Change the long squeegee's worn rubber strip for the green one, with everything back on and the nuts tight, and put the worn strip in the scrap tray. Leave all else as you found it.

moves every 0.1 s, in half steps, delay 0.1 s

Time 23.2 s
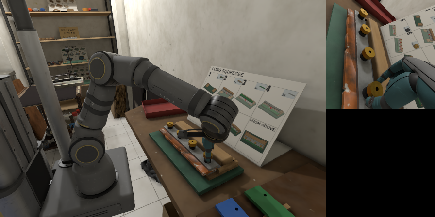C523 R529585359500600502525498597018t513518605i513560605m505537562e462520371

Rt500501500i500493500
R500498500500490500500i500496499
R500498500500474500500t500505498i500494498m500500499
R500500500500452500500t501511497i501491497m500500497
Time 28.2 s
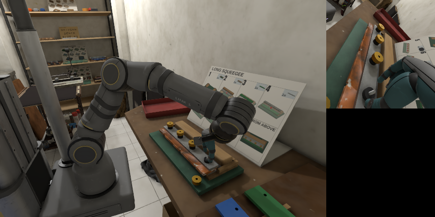C523 R529586359498600504492496600023t512515605i513564606m506536562e469524370

R501508496500502500500t500503500i500496500
R501516492t500505500i500493500e507504505
R501520492498504500500t500505500e507506505
R501516494t500505500i500493500
Rt500505500i500493500
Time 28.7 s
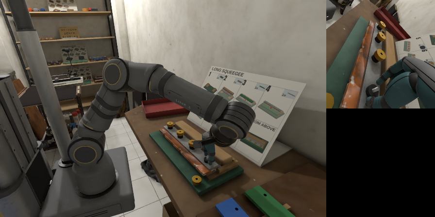C523 R529588358499600503493497600016t512519605i513558606m506536562e470524371

Ri500493500
R500502500t500505500i500492499
Rt500505500i500491499
Rt500505500i500491499
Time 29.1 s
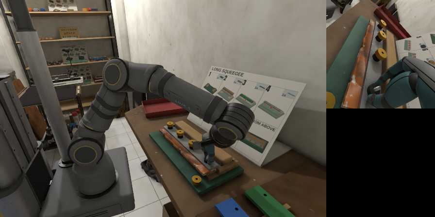C523 R529589358499600503494497600008t513523605i513552606m506536562e470525371

Rt500506500i500493500
Rt500507499i501492499
R502502498t500503499i501495499
R502494498t501508498i502489497m500500499
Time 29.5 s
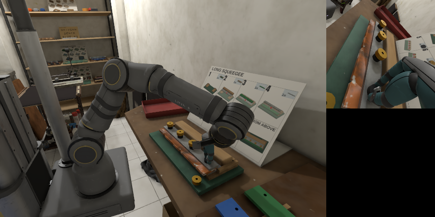C523 R529589358499600503494497600004t512526605i513549607m506536563e470524371

R502486498t501512496i502486495m500500497
R500474498t501513497i502485495
R498466498m500500497
R500464498m500500497
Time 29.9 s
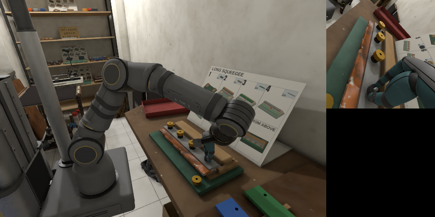C523 R529586358499600503494497600004t512526605i513549607m506537560e470524371

R498468498500498500500t501513496
R486480498502490500500m500500497
R468492498502478500500
R441510498500468500500
